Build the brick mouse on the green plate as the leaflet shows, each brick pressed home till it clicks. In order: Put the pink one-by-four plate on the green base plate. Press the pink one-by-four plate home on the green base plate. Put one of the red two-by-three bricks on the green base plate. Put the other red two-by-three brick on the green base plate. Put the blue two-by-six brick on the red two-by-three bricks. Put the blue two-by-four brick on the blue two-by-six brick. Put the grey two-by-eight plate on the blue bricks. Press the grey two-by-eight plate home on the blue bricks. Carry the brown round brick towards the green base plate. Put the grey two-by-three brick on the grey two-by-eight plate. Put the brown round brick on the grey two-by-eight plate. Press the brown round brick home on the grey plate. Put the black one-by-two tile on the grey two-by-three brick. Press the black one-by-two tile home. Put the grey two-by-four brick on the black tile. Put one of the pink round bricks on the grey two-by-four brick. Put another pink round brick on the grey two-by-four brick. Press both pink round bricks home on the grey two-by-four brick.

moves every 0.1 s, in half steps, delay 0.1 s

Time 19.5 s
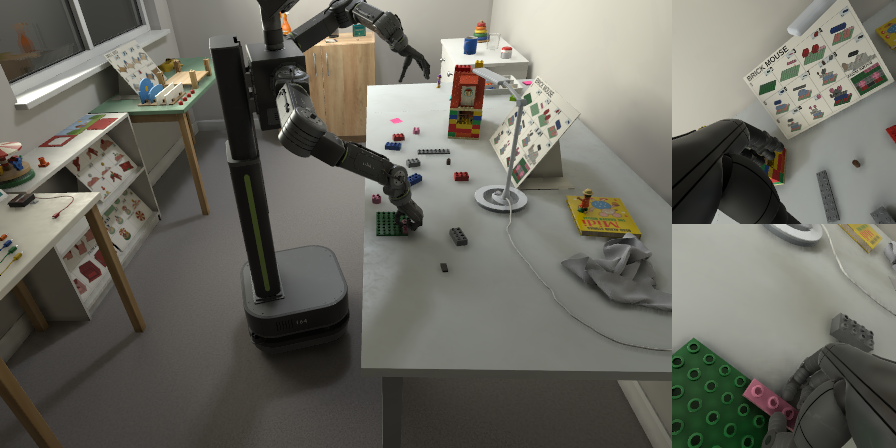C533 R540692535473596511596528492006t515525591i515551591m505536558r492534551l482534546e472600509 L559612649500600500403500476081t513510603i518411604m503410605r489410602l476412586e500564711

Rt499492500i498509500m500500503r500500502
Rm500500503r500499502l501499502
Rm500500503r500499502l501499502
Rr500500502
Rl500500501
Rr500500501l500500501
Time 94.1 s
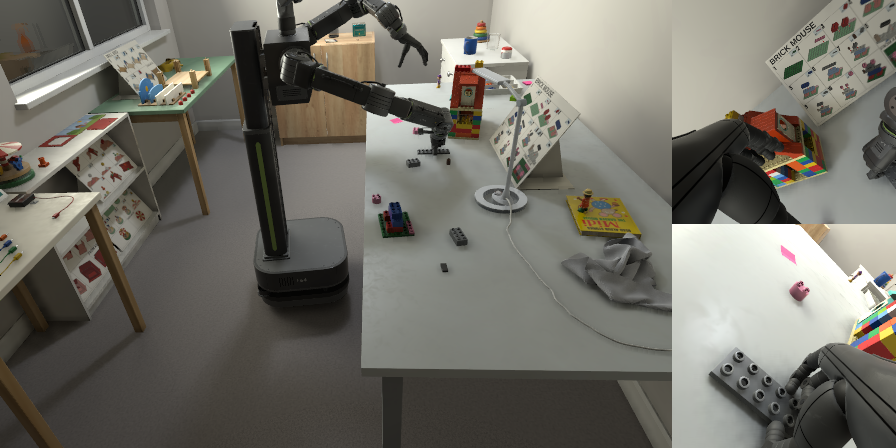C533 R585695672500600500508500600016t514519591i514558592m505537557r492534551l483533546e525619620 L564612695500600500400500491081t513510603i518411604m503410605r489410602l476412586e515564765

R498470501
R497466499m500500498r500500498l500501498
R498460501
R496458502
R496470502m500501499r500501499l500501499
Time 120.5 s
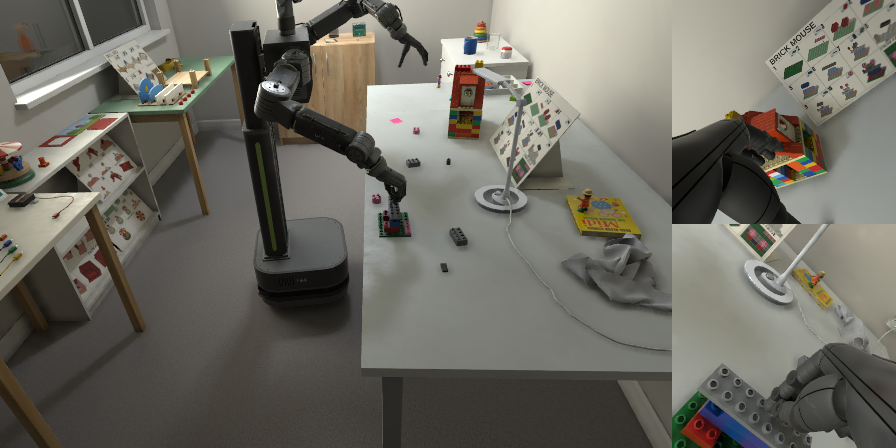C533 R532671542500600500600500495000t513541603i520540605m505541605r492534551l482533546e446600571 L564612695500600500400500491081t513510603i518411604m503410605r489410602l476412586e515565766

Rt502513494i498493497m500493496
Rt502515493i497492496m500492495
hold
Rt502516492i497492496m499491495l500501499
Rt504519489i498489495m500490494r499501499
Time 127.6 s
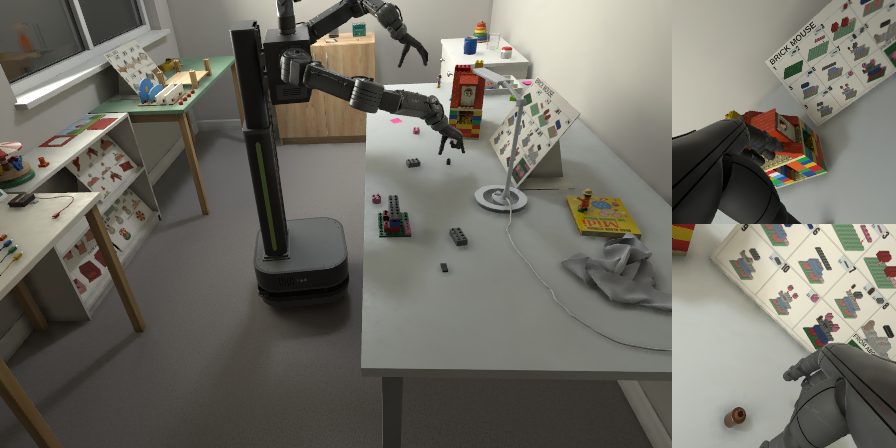C533 R595679640501600500600499494055t512493604i514585605m505536562r492534555l482533548e514608598 L564612695500600500400500491081t513510603i518411604m503410605r489410602l476412586e515564765

hold
R497504504t500506501i499495499
R497514511t500510499i499488492
R497526515t500512494i500487490
R495532516t500512488i501490488
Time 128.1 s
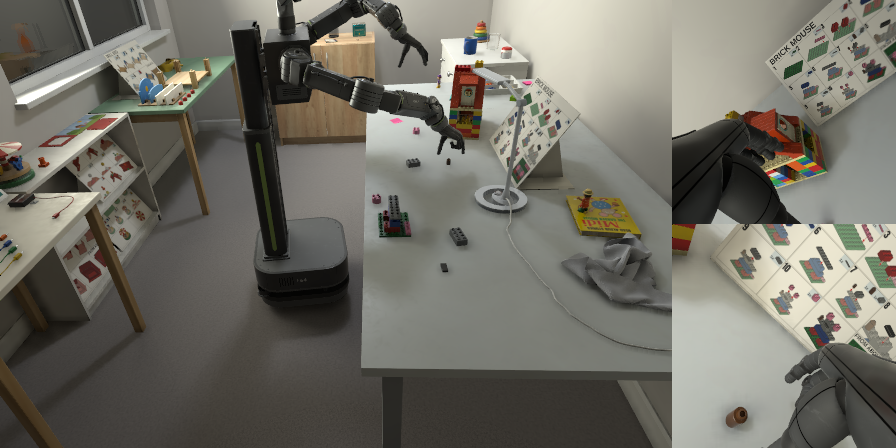C533 R595680640501600500600499494049t513496604i513578604m505536562r492534555l482533550e515609598 L564612695500600500400500491081t513510603i518411604m503410605r489410602l476412586e515564765

R495532516498500501500t500511488i501490493
R496532514t500511492i500490496
R497530511t500508498i499498500
R497528506t500507498i501494498m500500499r500500499l500500499
R496526505t500501500i500498500m500501500r500499500l500499500
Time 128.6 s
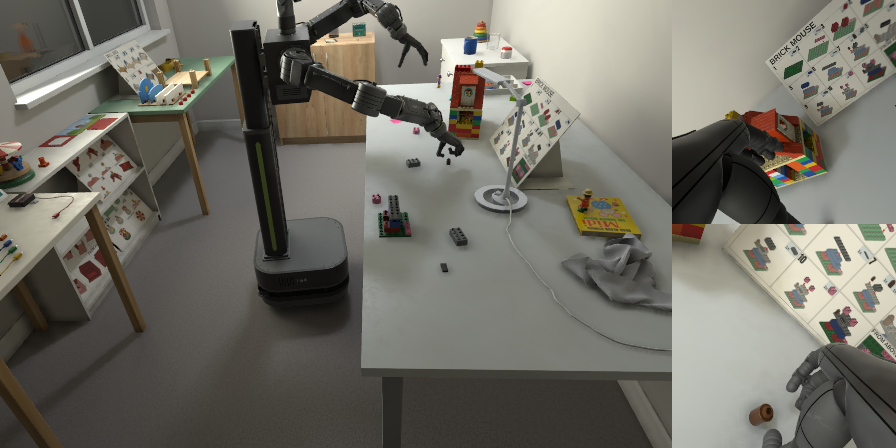C533 R594688643500600500600500494023t513515591i513564592m505536562r492534555l482533550e516613602 L564612695500600500400500491081t513510603i518411604m503410605r489410602l476412586e515564765

R497522504t500502500m500500501
R499518503m500500501r500500501
R498512501t501504499i501494499m500500499r500501500
R498508501t501511496i502488495m500500497r500500498l501501498
R498502501t500500499i500501500m500500499r499500500l501500500
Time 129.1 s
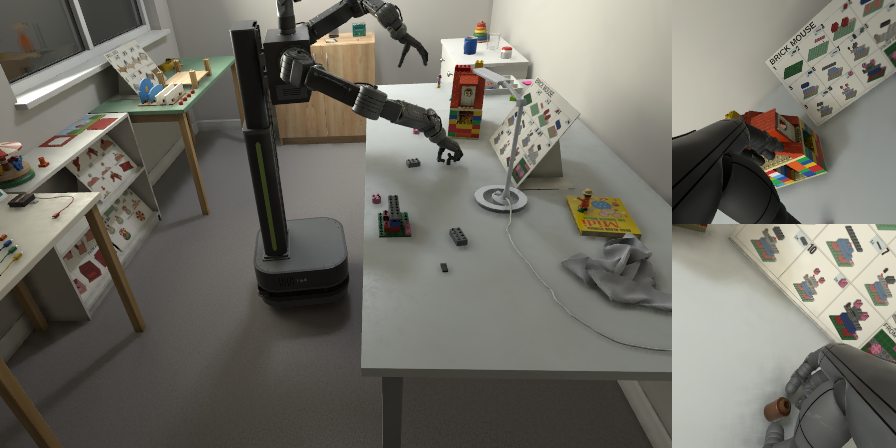C533 R594693643500600500600500494016t514519590i514557591m505537562r492534555l482532550e517616603 L564612695500600500400500491081t513510603i518411604m503410605r489410602l476412586e515564765

Rt500497501m500500501r500500501
Rr500500501l500500501
hold
hold
Rt501505500i501495500
hold
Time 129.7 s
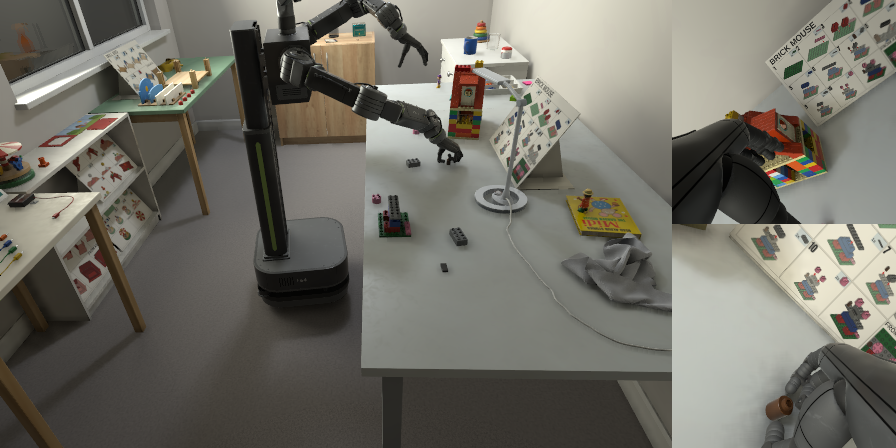C533 R594693643500600500600500494018t514518591i514560591m505537562r492534556l482533550e517616603 L564612695500600500400500491081t513510603i518411604m503410605r489410602l476412586e515564765

Ri500495500
Rt500502500i500495500
Ri500495500
Rt500502500i501495500
Rt500503500i501495500
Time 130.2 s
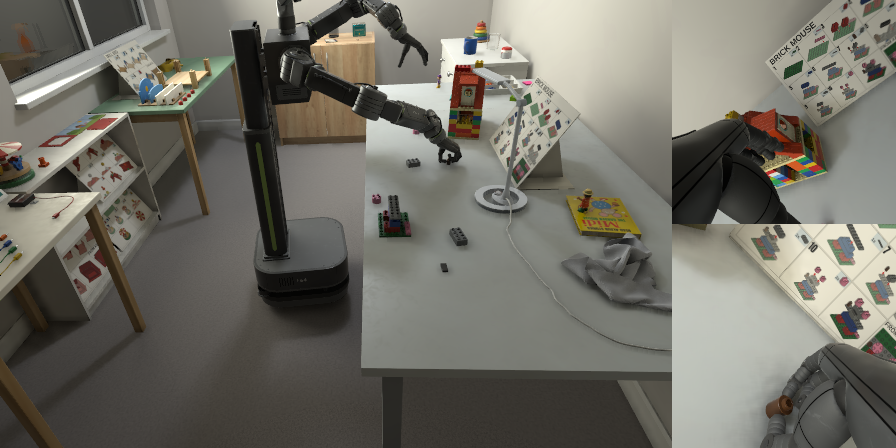C533 R595693643500600500600500494008t515524591i515553592m505537562r492534556l482533550e517616603 L564612695500600500400500491081t513510603i518411604m503410605r489410602l476412586e515564765

Rt500504500i501495500
Rt500501499i500498499
Rt500503497i500496497m500500498r500500498l500500499
Rt501506497i501494496m500500497l500500498
Rt501506497i501495497r500500497l501500498
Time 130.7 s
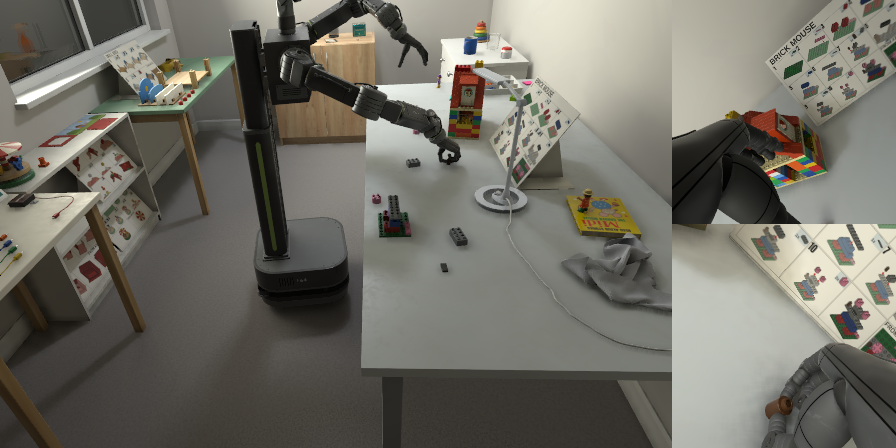C533 R594693643500600500600500494006t514525590i515549592m505537562r492534555l482533550e517616603 L564612695500600500400500491081t513510603i518411604m503410605r489410602l476412586e515564765

Rt501507498i501493497m500500497l501500498
Rr500500498l501500498
R497494504m500500497r500500498l500500498
R497490504
R498484501m500500497r500500498l500500498
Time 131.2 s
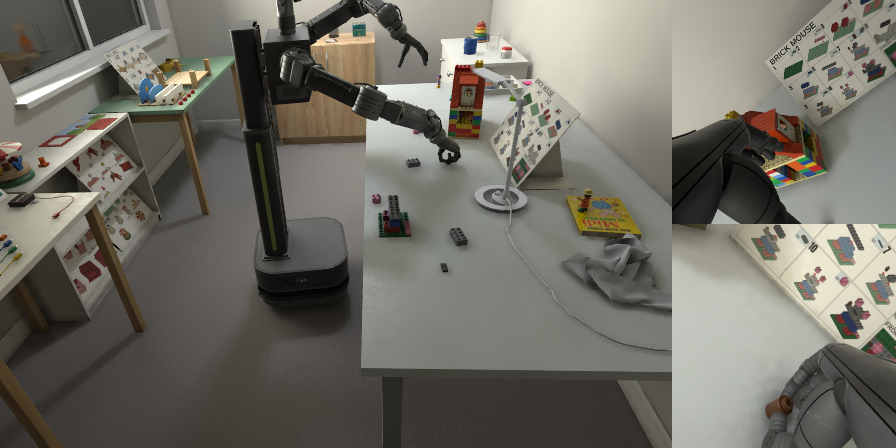C533 R594693643500600500600500494005t515526590i515549592m505537557r492534551l483533546e517616603 L564612695500600500400500491081t513510603i518411604m503410605r489410602l476412586e515564765

R498480501
R498474501m500500498r500500498l500501498e503484496
R496470502e502480495
R496464502
R496458502m500501499r500501499l500501499
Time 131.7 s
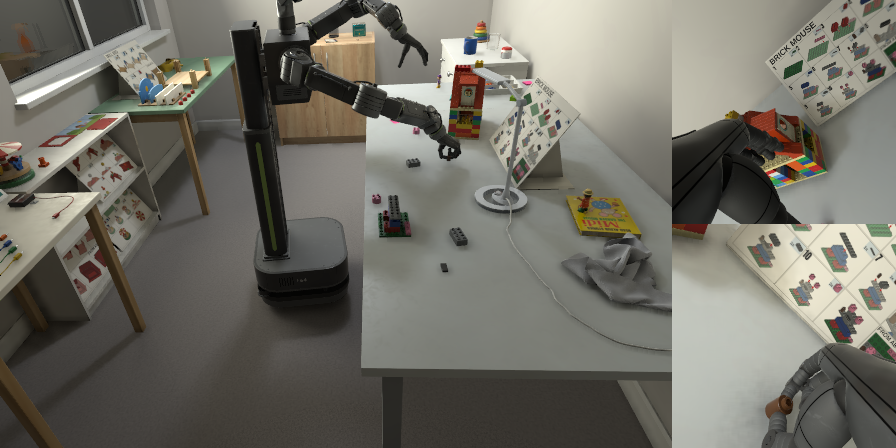C533 R594689644500600500600500494005t515526590i515549592m505537554r492534549l482534544e517613602 L564612695500600500400500491081t513510603i518411604m503410605r489410602l476412586e515564765

R498462501
hold
R498490501
Rr499501499
hold
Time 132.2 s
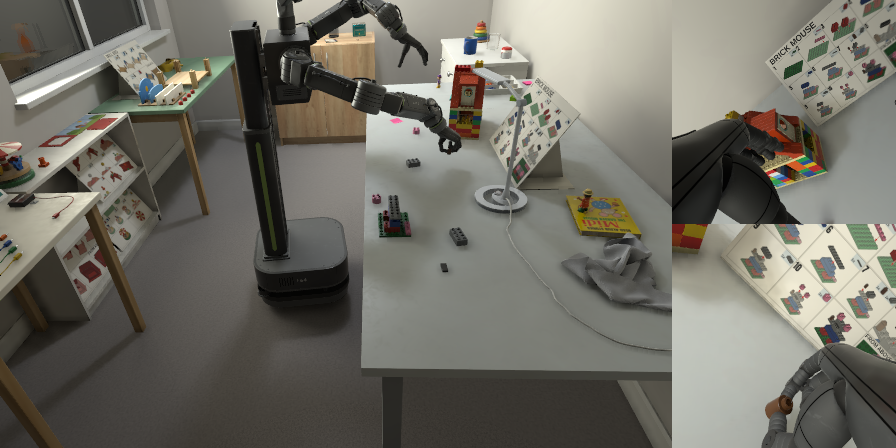C533 R594683643500600500600500494005t515526590i515549592m505538553r492534548l482535543e516610600 L564612695500600500400500491081t513510603i518411604m503410605r489410602l476412586e515564765

hold
R478490476
R458480448
R436474416
R422474397
R412476384503500501500
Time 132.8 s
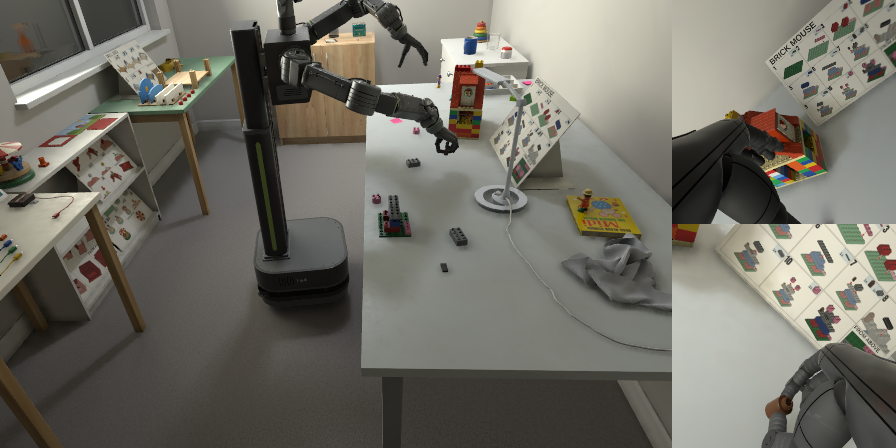C533 R587679633501600500600499494005t515526590i515549592m505538553r491535547l482535543e506607589 L564612695500600500400500491081t513510603i518411604m503410605r489410602l476412586e515564765

R407478378
R405480374
R404480372
R402480373
R403478375500502500500
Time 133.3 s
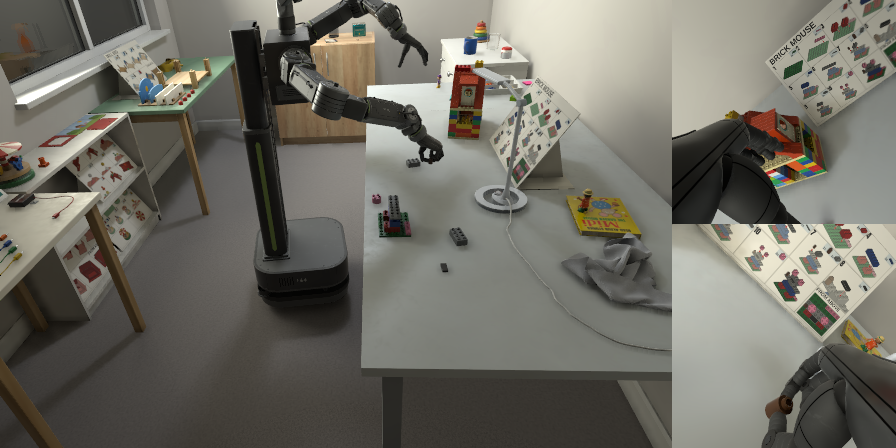C533 R569675609501600501600499494005t515526590i515549592m505538553r491535547l482535543e484603576 L564612695500600500400500491081t513510603i518411604m503410605r489410602l476412586e515564766

R403476375
R403476375e379480486
R405476374500500500500e385484494
R406480376e396488501
R411482382e413488506
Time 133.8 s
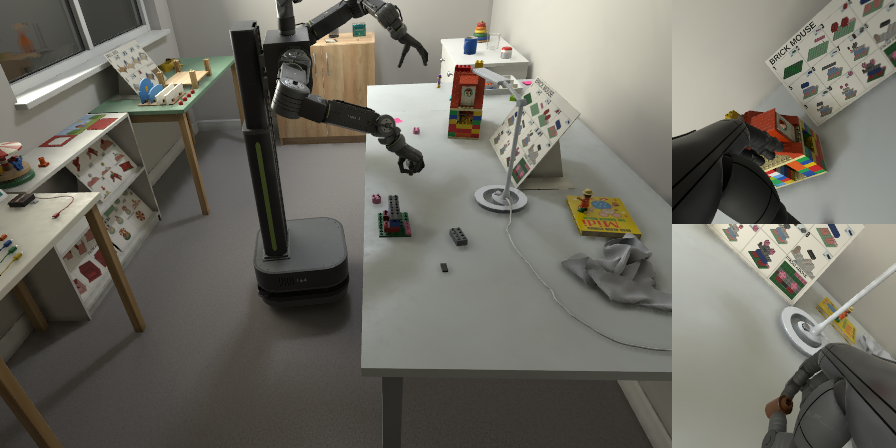C533 R548671581501600501600499493005t515526590i515549592m505538553r491535547l482535543e456598570 L564612695500600500400500491081t513510603i518411604m503410605r489410602l476412586e515565766

R420488393500500500500e431492508
R436500416
R451512438
R470514466
R485512485
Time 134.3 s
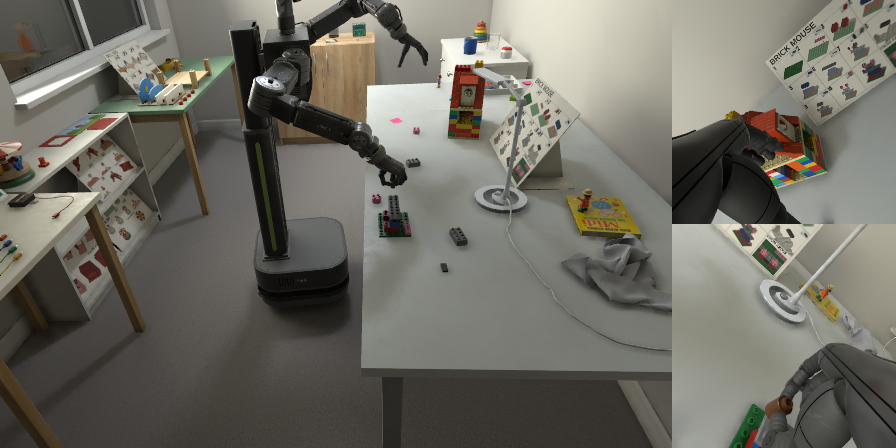C533 R532670559501600501600499493005t515526590i515549592m505538553r491535547l482535543e441597572 L564611695500600500400500491081t513510603i518411604m503410605r489410602l476412586e515564766

hold
R498502501
hold
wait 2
R498500501
R498504501497500499500
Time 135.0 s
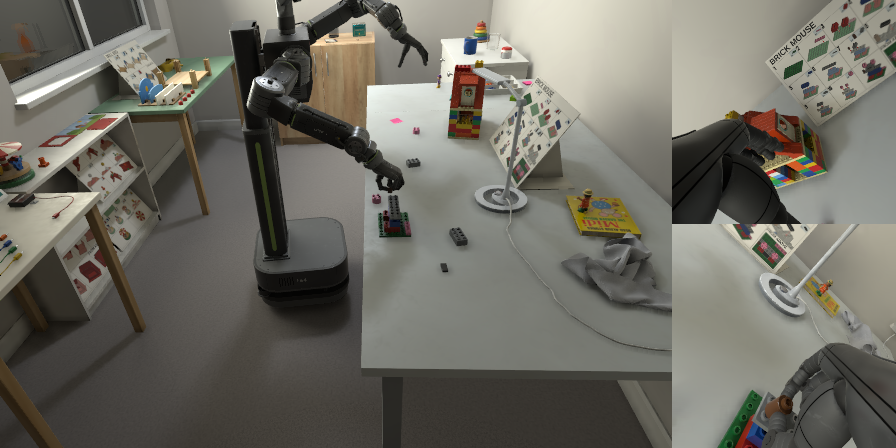C533 R531672556501600501600499493005t515526590i515549592m505538553r491535547l482535543e441597572 L564612695500600500400500491081t513510603i518411604m503410605r489410602l476412586e515564766

R496506500
R496508502497500499500
R496508502
R498508501
hold
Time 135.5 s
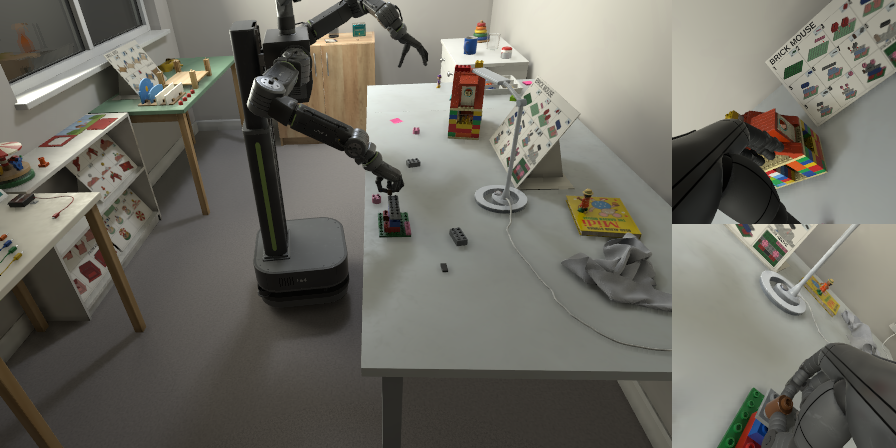C533 R530673556501600500600499493005t515526590i515549592m505538553r491535547l482535543e441597572 L564612695500600500400500491081t513510603i518411604m503410605r489410602l476412586e515564766

hold
hold
hold
R497502504
R496504502
R498506501
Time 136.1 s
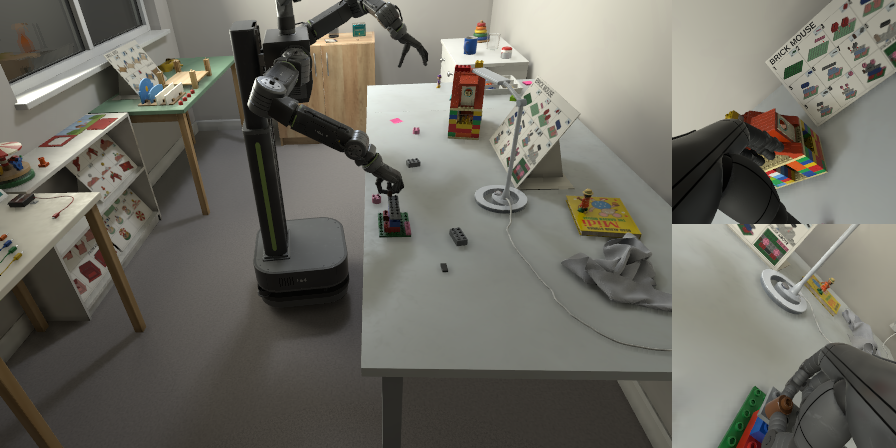C533 R530674556501600500600499493005t515526590i515549592m505538553r491535547l482535543e442597571 L564612695500600500400500491081t513510603i518411604m503410605r489410602l476412586e515564766

R498506501
R498506501
R498506501
R498506501
hold
R498506501500500500500
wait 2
R498500501t500505499i501495498r500501500
R498496501t500502499i500498499
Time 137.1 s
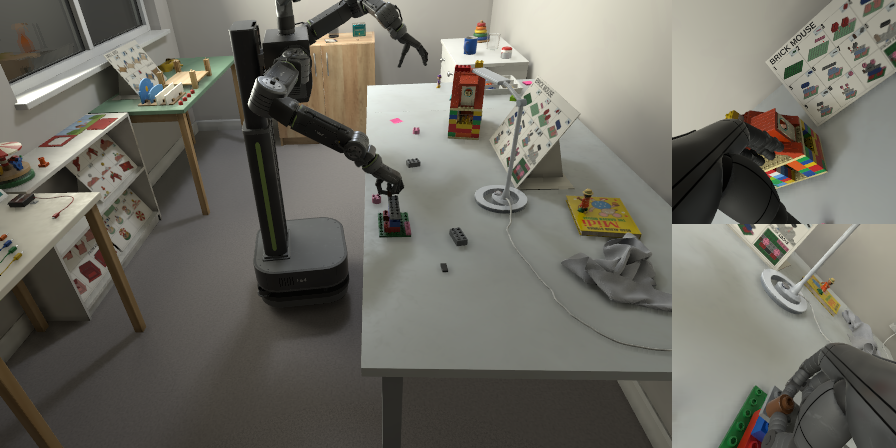C533 R530675556502600499600498493005t515526590i515549591m505538553r491535547l482535543e442597571 L564612695500600500400500491081t513510603i518411604m503410605r489410602l476412586e515564765

Rt500499500i500501500r500499500
R499496503t500498500i500501500r500499500
R497494504t500497500i500502500
R497492504t500497500i500502500
R496482502t499495500i499507500m500500501r500500501l500500501
